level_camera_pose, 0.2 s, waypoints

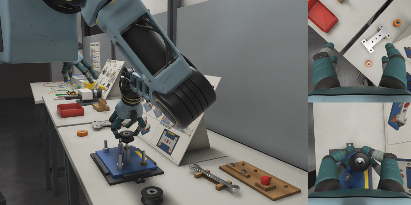R -98 270 895, -20 85 48, 92 0 39, 14, tips 19 -18 128, 19 13 127, -19 30 131, -19 -31 131. L -324 124 1202, 18 88 44, 93 0 -38, 112, tips 19 66 131, 19 -66 131, -19 -66 131, -19 66 131. Base. Camera 353, 0 19 98, 100 0 0
R475568474480585548592500539014t500500500i500500500m500500500r500500500 L419531550518588544593500462112t500500500i500500500m500500500r500500500 B500500500

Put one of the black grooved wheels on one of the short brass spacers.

R475569474480586548592500539014t500500499m500482495r500519495
